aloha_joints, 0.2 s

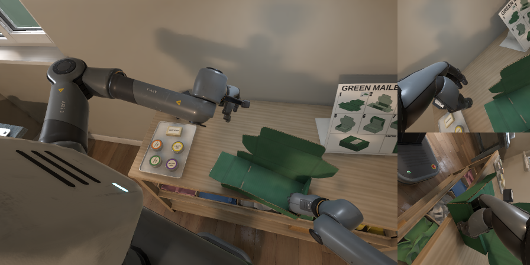R joints 21 80 -71 120 50 -21 -53, 421 -257 814, 48 -15 -86, -14 96 -25, 2, tips 21 42 122, 25 63 123, 6 58 124, -14 43 57. L joints 82 62 -81 130 57 -80 94, 517 61 1110, -8 -1 -100, -99 -6 8, 34, tips 17 -21 123, 26 -72 125, 6 -72 125, -13 -40 67. Torso joints 754. Base. Camera 112 -113 1649, 45 36 -82, 44 -89 -15
[1.426, 1.089, -1.406, 2.266, 0.991, -1.391, 1.637, 0.35, 0.017, -0.021, 0.123, 0.026, -0.072, 0.125, 0.006, -0.072, 0.125, -0.013, -0.040, 0.067, 0.361, 1.388, -1.238, 2.088, 0.872, -0.362, -0.925, 0.02, 0.021, 0.042, 0.122, 0.025, 0.063, 0.123, 0.006, 0.058, 0.124, -0.014, 0.043, 0.057, 0.754, 0.000, 0.000, 0.000]

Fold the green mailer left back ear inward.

[1.427, 1.084, -1.406, 2.261, 0.992, -1.391, 1.637, 0.36, 0.017, -0.021, 0.124, 0.025, -0.072, 0.125, 0.006, -0.072, 0.125, -0.013, -0.040, 0.067, 0.364, 1.387, -1.241, 2.087, 0.876, -0.370, -0.925, 0.00, 0.023, 0.075, 0.102, 0.024, 0.047, 0.117, 0.006, 0.042, 0.114, -0.014, 0.042, 0.058, 0.753, 0.000, 0.000, 0.001]
